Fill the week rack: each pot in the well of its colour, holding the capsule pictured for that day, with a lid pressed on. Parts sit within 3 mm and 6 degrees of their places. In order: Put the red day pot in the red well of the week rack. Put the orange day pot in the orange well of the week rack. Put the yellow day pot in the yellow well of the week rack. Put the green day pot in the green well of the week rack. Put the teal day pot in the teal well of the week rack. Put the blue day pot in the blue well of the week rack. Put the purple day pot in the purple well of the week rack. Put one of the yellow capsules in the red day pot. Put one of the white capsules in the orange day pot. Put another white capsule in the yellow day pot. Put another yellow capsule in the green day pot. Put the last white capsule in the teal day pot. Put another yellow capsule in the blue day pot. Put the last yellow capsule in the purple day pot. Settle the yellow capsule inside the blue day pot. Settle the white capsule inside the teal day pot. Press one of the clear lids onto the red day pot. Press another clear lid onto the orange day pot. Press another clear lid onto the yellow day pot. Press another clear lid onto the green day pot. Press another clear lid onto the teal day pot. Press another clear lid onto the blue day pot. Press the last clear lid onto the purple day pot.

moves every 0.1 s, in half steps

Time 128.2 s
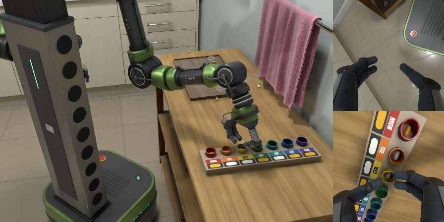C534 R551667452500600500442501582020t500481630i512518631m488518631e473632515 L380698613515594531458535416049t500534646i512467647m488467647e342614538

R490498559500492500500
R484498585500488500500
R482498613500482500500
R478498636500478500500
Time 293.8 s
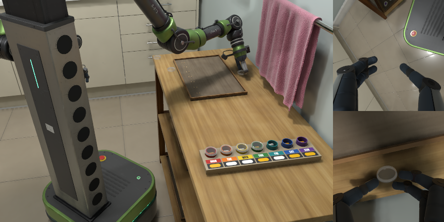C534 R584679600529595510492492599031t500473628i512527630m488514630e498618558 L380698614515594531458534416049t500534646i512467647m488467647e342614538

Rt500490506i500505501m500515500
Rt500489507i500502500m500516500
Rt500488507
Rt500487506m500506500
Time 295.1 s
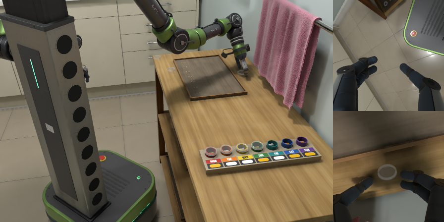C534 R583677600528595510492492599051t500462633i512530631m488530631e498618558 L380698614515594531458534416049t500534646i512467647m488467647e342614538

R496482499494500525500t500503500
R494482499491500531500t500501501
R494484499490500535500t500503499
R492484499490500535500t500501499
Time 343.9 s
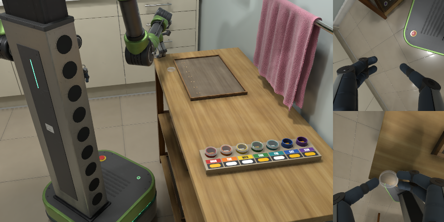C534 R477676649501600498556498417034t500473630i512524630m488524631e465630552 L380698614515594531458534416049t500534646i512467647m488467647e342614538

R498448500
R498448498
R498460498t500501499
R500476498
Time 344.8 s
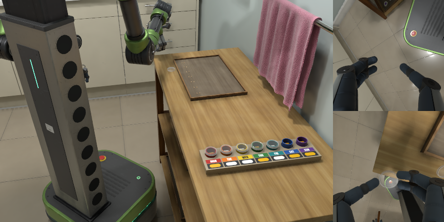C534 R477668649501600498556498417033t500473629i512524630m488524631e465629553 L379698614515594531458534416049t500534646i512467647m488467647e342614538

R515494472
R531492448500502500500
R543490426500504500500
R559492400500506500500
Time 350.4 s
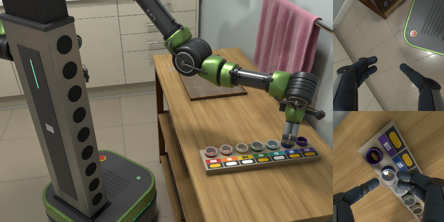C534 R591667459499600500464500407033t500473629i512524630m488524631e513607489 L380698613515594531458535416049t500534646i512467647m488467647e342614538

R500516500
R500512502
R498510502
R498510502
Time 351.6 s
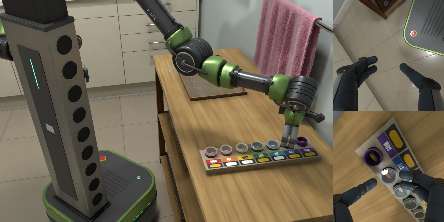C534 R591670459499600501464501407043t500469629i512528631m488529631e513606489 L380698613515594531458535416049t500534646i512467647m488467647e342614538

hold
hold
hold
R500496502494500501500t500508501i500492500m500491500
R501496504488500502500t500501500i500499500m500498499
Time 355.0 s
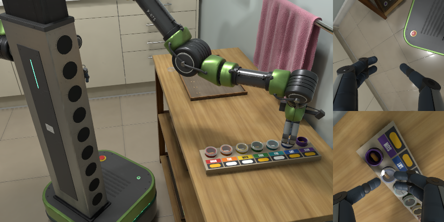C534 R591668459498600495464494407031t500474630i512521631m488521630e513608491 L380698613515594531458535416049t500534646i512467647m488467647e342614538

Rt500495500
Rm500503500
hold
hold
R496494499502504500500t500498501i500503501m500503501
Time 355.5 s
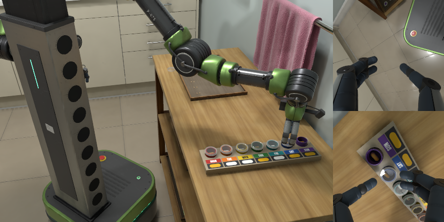C534 R591667459498600495464494407044t500469630i512530631m488530630e513608491 L380698613515594531458535416049t500534646i512467647m488467647e342614538

R495490495502508498500t500496503i500504503m500504503
R490488476504514499500t500492508i500508508m500507508
R485486455505520497500t500496505i500505505m500504505
R480486436507524497500t500493510i500508511m500508511
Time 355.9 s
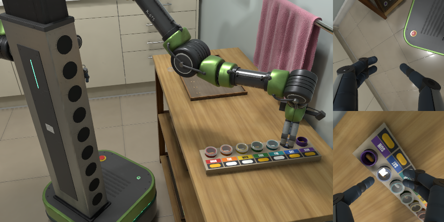C534 R590666455498600497457497410058t500462636i512537637m488537637e512608490 L380698614515594531458535416049t500534646i512467647m488467647e342614538

R478486425507526495500t500496505i500504505m500504505
R476492421505522497500t500492508i500507508m500508508
R480500426505518497500
R486510447
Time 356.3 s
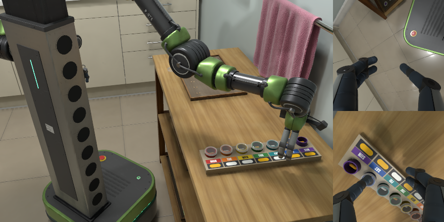C534 R587665444500600500447500415075t500453645i512546646m488546646e510605484 L380698613515594531458535416049t500534646i512467647m488467647e342614538

R491520470i500501501
R496520489
R496516497
R497508504
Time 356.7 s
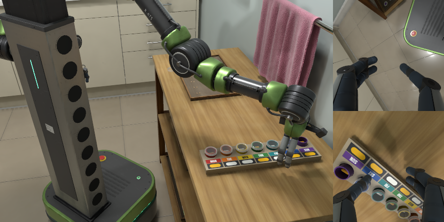C534 R586668441500600501446501416076t500453646i512546647m488546647e511604481 L380698613515594531458535416049t500534646i512467647m488467647e342614538

R499504508
R498500512
R498496510
R496494510
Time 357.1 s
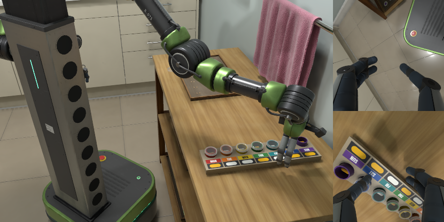C534 R586668442500600501446501416075t500454646i512546647m488546647e510605482 L380698613515594531458535416049t500534646i512467647m488467647e342614538

R496492510
Rt500499500
R498494502
R504480474t500498500
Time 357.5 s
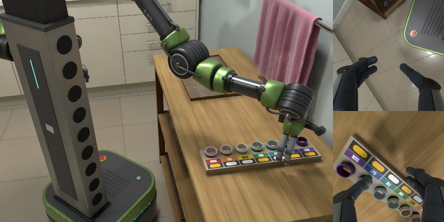C534 R586667443500600501445501416075t500454646i512546647m488546647e510605483 L380698613515594531458535416049t500534646i512467647m488467647e342614538

R508464453
R498460473
R483468517
R470484562
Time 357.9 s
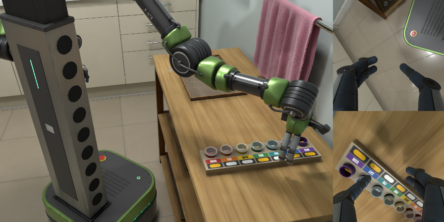C534 R586663440500600501446501416076t500453646i512546647m488546647e511603480 L380697613515594531458535416049t500534646i512467647m488467647e342614538

R465494579
R471498564
R481500540
hold
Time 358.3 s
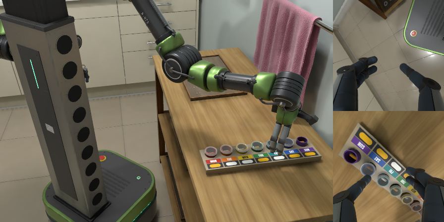C534 R582662449501600500446501416076t500452646i512546647m488546647e505612488 L380698614515594531458534416049t500534646i512467647m488467647e342614538

hold
hold
hold
R492494513500502500500t500503498i500496497m500496497
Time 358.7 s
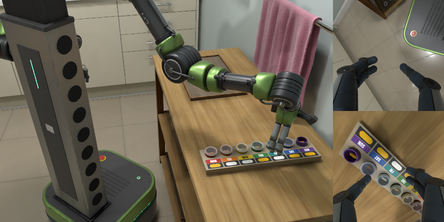C534 R582662449500600501446501416076t500453646i512546647m488546647e505612488 L380698613515594531458535416049t500534646i512467647m488467647e342614538

R486492526t500511488i500489487m500488487
R474488550500504500500t500512486i500487484m500487484
R461486575500504500500t500512487i500490488m500490488
R447486601500506500500t500504499i500498500m500499500
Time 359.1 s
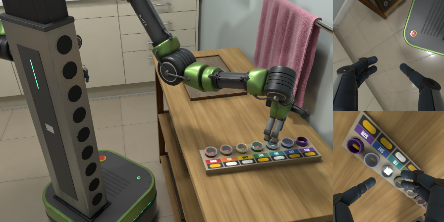C534 R578661457500600501444501417047t500467632i512531632m488531632e501616492 L380698613515594531458535416049t500534646i512467647m488467647e342614538

R436488619t500502497i500499499m500499499
R430492630500504500500t500502499i500498499m500498499
R427494636t500509495i500493496m500493496
R427496638500502502500t500501498i500499498m500499498
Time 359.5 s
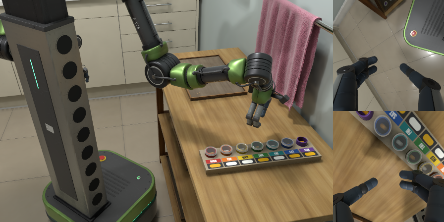C534 R568660476501600500442500418039t500472630i512528631m488528631e489626505 L380698614515594531458535416049t500534646i512467647m488467647e342614538

R427496638
R427496638500498502500
R427496638500496500500
R427498638500494500500
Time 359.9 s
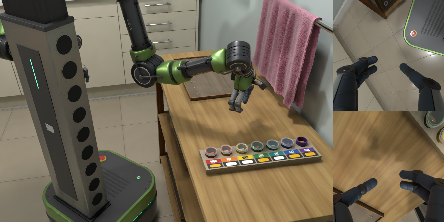C534 R558659494500600499443500418043t500469629i512529630m488529630e475632517 L380698614515594531458535416049t500534646i512467647m488467647e341614538

R425498638500492500500
R425498636502488500500
R427498636502486500500
R427500634502482500500
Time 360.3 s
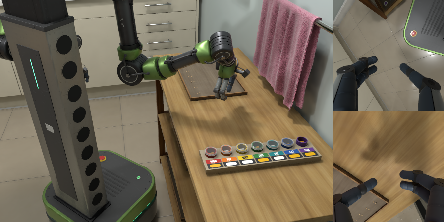C534 R546659518501600499448499415043t500469629i512530630m488530630e461634525 L380698614515594531458535416049t500534646i512467647m488467647e341614538

R427500636500480500500
R427500636500476500500
R427500636500474502500
R427500636502472502500
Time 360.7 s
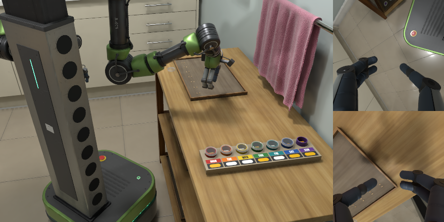C534 R535659538500600498459498409043t500469629i512530630m488530630e448633526 L379698614515594531458534416049t500534646i512467647m488467647e341614538

R427500636502470502500
R425502636502468500500
R425504636502466500500
R425506636502466500500
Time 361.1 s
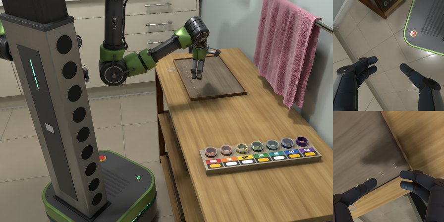C534 R524660559501600498474498403043t500469629i512530630m488530630e442632522 L379698614515594531458535416049t500534646i512467647m488467647e341614538

R427506636502466500500
R429508636502468502500
R429510636502470502500
R429512636502472502500
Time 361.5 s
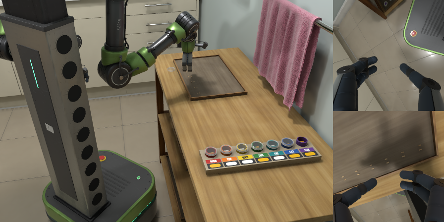C534 R513661579500600497491497400043t500469629i512530630m488530630e444632517 L379698614515594531458535416049t500534646i512467647m488467647e341614538

R427516636502474502500
R427526634502476500500
R430536630502480500500
R436544617502484500500
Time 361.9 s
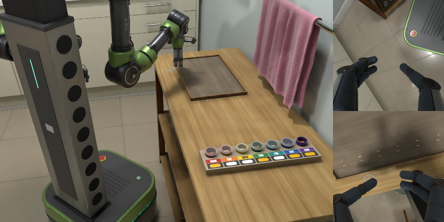C534 R503665599501600497503497400043t500469629i512530630m488530630e451633518 L379698614515594531458534416049t500534646i512467647m488467647e341614538

R447548601502488502500
R459544578
R470536558
R482522534502498500500
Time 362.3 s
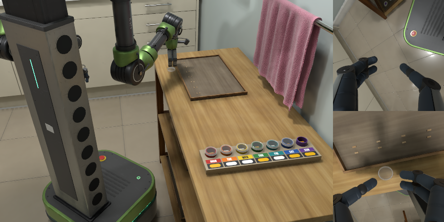C534 R496671611500600497507497400043t500469629i512530630m488530630e456634522 L379698614515594531458534416049t500534646i512467647m488467647e341614538

R491512517
hold
hold
hold
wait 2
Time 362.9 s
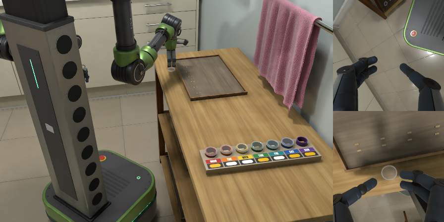C534 R495672613500600498507498400043t500469629i512530630m488530630e456634522 L379698614515594531458534416049t500534646i512467647m488467647e342614538

hold
R500500498
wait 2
R503514496
R503528496
R503538496
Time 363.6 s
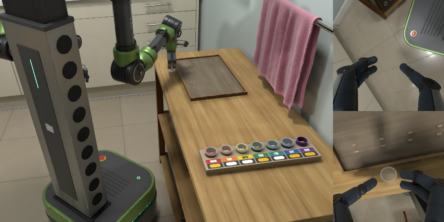C534 R496674612500600498507498400043t500469629i512530630m488530630e456634522 L379698614515594531458534416049t500534646i512467647m488467647e342614538

R500538498
R500532498
R500522500
R500514500
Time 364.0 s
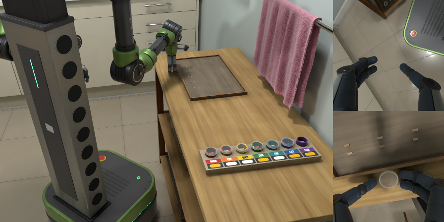C534 R496679612500600498507498400043t500469629i512530630m488530630e455633521 L379698614515594531458534416049t500534646i512467647m488467647e342614538

hold
Rt500499501
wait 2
Rt500504501i500495500m500495500
hold
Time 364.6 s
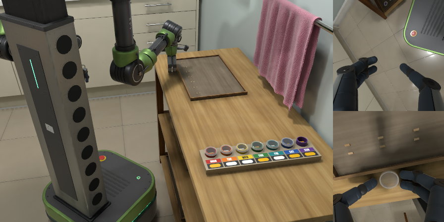C534 R496679612500600499507499400042t500470628i512530630m488529630e455633521 L379698614515594531458535416049t500534646i512467647m488467647e342614538

hold
Rt500504501i500495501m500495501
Rt500504501
Rt500499501i500495500m500501500
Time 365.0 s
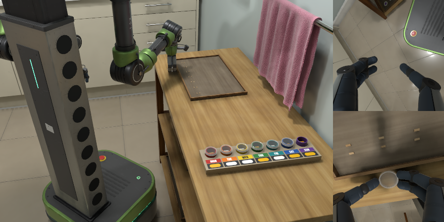C534 R496679613500600499507499400033t500474629i512523631m488524631e455633521 L379698614515594531458535416049t500534646i512467647m488467647e342614538

R499504496t500499500i500500499m500500499
hold
R498500498
hold
R498496498
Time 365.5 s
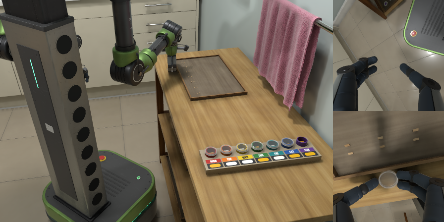C534 R496679612500600499507499400034t500472629i512524630m488524630e455633521 L379698614515594531458534416049t500534646i512467647m488467647e342614538

R498494500
R498488500t500501500
R500480500
R500468498
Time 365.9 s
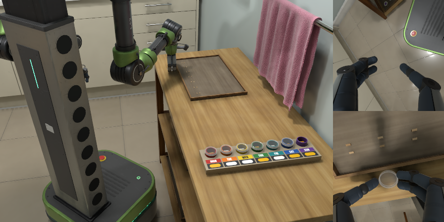C534 R496678612500600498507498400034t500473629i512524630m488524630e455634521 L379698614515594531458534416049t500534646i512467647m488467647e342614538

R500456498
R500448500
R500446500
R500456500
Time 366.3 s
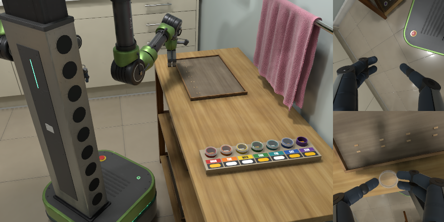C534 R496671612500600498507498400034t500473629i512524630m488524630e456634522 L379698614515594531458534416049t500534646i512467647m488467647e342614538

R500470500
hold
hold
hold
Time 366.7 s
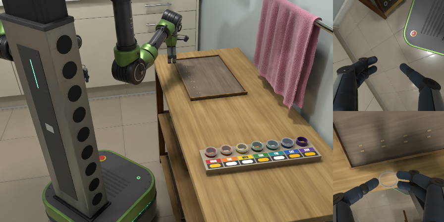C534 R496668612500600498507498400034t500473629i512524630m488524630e457634523 L379698614515594531458534416049t500534646i512467647m488467647e342614538

hold
R504498490500494500500
R512496478500488500500
R525494458500480500500
R536492439502472500500
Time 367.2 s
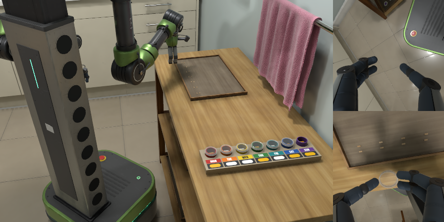C534 R497667610500600498512498401034t500473629i512524630m488524630e456634523 L379698614515594531458534416049t500534646i512467647m488467647e342614538

R550492419505462497500
R558492406509456493500
R563494397512454488500
R564494393515454482500
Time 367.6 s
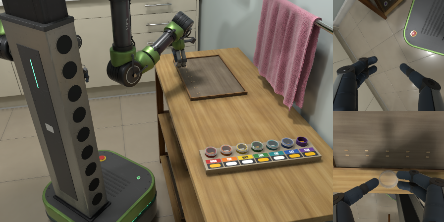C534 R504666599502600501529500404034t500473629i512524630m488524630e452633519 L380698614515594531458534416049t500534646i512467647m488467647e342614538

R565494389514454476500
R567494387513454472500
R567492389509456467500
R566494391506458464500
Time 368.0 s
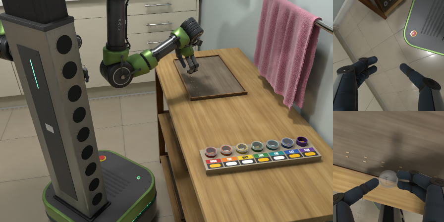C534 R516665580514598512554503416034t500473629i512524630m488524630e445632518 L379698614515594531458535416049t500534646i512467647m488467647e342614538

R564494393500460462500
R562494397497464459500
R559494400493466458500
R554496404489468456500
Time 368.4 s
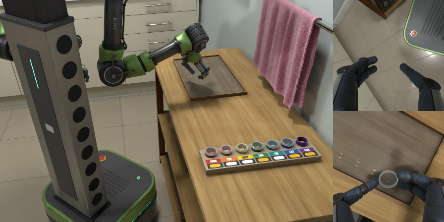C534 R526664565531594518569491428034t500473629i512524630m488524630e440632521 L379698614515594531458535416049t500534646i512467647m488467647e342614538

R554496407483470457500
R553496409479472456500
R553496411474474459500
R551494413472476461500
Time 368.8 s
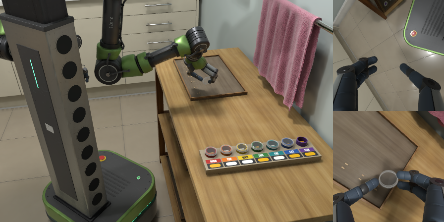C534 R534663552547587517574472440034t500473629i512524630m488524630e438631524 L379698614515594531458535416049t500534646i512467647m488467647e342614538

R550492415467476464500
R550490417465478466500
R553488413459476475500
R555488412457476481500
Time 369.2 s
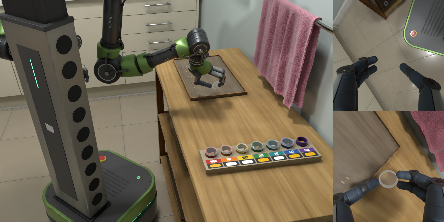C534 R543662538562578510574447458034t500473629i512524630m488524630e438632526 L379698614515594531458535416049t500534646i512467647m488467647e342614538

R555488414454476482500
R552490417454478482500
R552492419454476486500
R552492419453476492500
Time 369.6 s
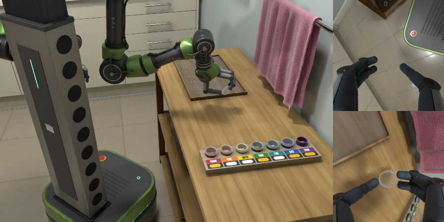C534 R550661526567574502573435478034t500473629i512524630m488524630e444633527 L380698614515594531458535416049t500534646i512467647m488467647e342614538

R554494418452474498500
R556498418453474502500
R556502420456474509500
R553504424459474514500
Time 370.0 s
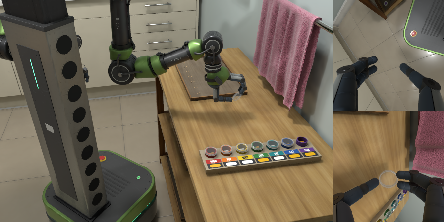C534 R560660512568573493573432508034t500473629i512524630m488524630e452633526 L380698614515594531458535416049t500534646i512467647m488467647e342614538

R551506425460472520500
R550506427462470522500
R550508427464468524500
R550508429467468527500
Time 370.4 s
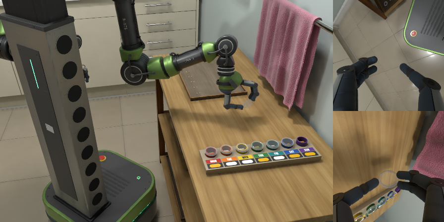C534 R566661502563577488576442529034t500473629i512524630m488524630e465633525 L380698614515594531458535416049t500534646i512467647m488467647e342614538

R550508431471468530500
R550506431474466532500
R549502433476466533500
R549500433480464535500
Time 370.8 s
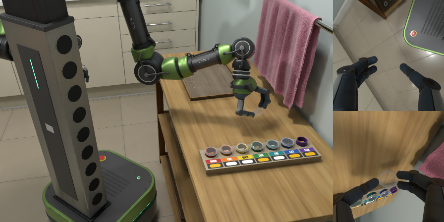C534 R575663490551585487576462553034t500473629i512524630m488524630e478631522 L380698614515594531458535416049t500534646i512467647m488467647e342614538

R549500433482462536500
R551500435486460534500
R551500437488458535500
R553500438491458533500
